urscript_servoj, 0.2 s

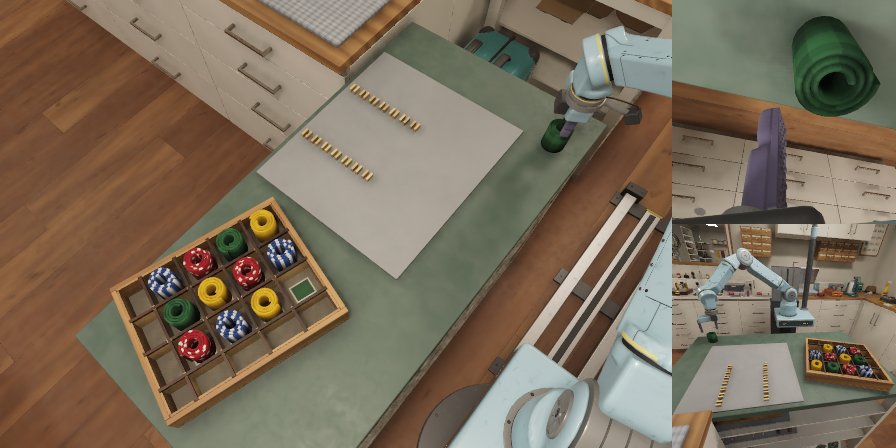R joints 79 52 31 85 -47 60 -82, 352 -513 94, 0 0 -100, 48 -88 0, 69. Torso joints 528. Base. Camera 259 210 910, 34 -29 -89, -75 -66 -7
servoj([1.3719, 0.9077, 0.5395, 1.4913, -0.8261, 1.0413, -1.4329])
rq_move(11)
set_torso([0.528])
set_base([0.000, 0.000, 0.0000])

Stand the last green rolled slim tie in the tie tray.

servoj([1.3676, 0.9270, 0.5308, 1.4902, -0.8285, 1.0183, -1.4214])
rq_move(21)
